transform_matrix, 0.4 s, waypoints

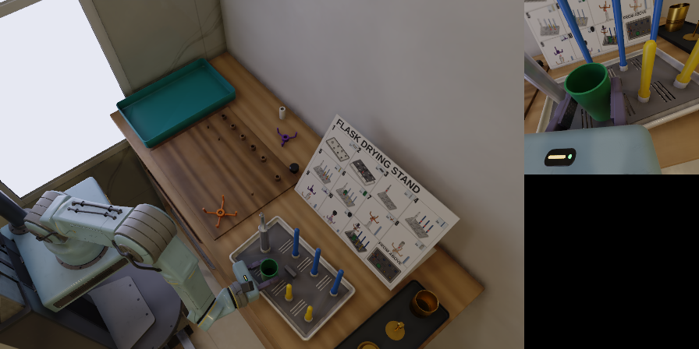R 437 -451 80, 98 -18 -8, -18 -98 1, 46. Base. Camera 246 -743 1145, 29 45 -84, 80 -60 -5
matrix: 0.077 -0.177 0.981 0.437 0.000 -0.984 -0.178 -0.451 0.997 0.014 -0.076 0.080; gripper: 0.046
base: 0.000 0.000 0.000

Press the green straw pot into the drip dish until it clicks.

matrix: 0.086 -0.177 0.980 0.437 0.005 -0.984 -0.178 -0.452 0.996 0.021 -0.084 0.076; gripper: 0.037
